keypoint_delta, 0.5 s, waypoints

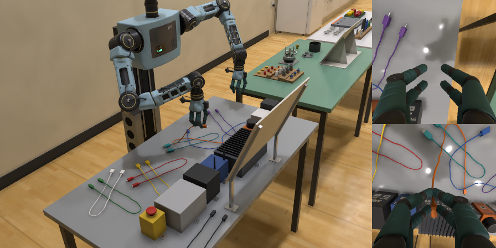R 14 863 1524, 3 100 -1, 48 -1 88, 0, tips 19 -7 130, 19 2 130, -19 11 130, -19 -11 130. L 260 930 2020, 0 100 0, 61 1 80, 24, tips 19 20 131, 19 -20 131, -19 -21 131, -19 21 131. Base. Camera 1051, -3 49 87, 100 6 0

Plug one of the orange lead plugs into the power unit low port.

R402515385496500501499500499t500528481i500462464m500461470r500540468 L500500499503499504497500497t500501500i500500500m500499500r500500500 B500500500
